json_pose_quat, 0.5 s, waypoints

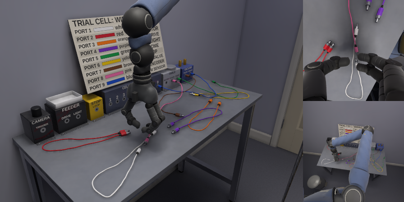R 623 -120 66, 1 0 -100, -99 16 -1, 17, tips 0 -21 159, 15 19 160, -15 19 160. Camera 330 552 505, 33 -85 -41, -93 -36 0
{"arm": {"position": [0.623, -0.120, 0.066], "rotation": [0.004, -0.649, 0.761, -0.003], "gripper": 0.017, "thumb": [0.000, -0.021, 0.159], "index": [0.015, 0.019, 0.160], "middle": [-0.015, 0.019, 0.160]}}

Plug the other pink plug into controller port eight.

{"arm": {"position": [0.625, -0.141, 0.054], "rotation": [0.000, -0.658, 0.753, -0.003], "middle": [-0.015, 0.019, 0.161]}}
